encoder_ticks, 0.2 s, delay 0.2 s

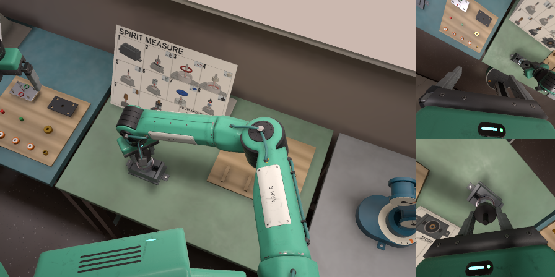R joints 80 -3 -106 72 -95 72 47, 566 132 124, 0 0 -100, -50 87 1, 49. L joints 103 61 -89 91 97 -101 31, 605 420 433, 1 -1 -100, 0 -100 1, 110. Torso joints 807. Base. Camera 30 -101 1326, 45 2 -89, 6 -100 0
2964,2015,847,2866,972,2873,2583,49,3221,2739,1033,3085,3148,895,2403,110,807,0,0,2048

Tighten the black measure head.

2957,2017,857,2867,960,2880,3138,41,3221,2739,1033,3085,3149,894,2403,110,807,0,0,2048
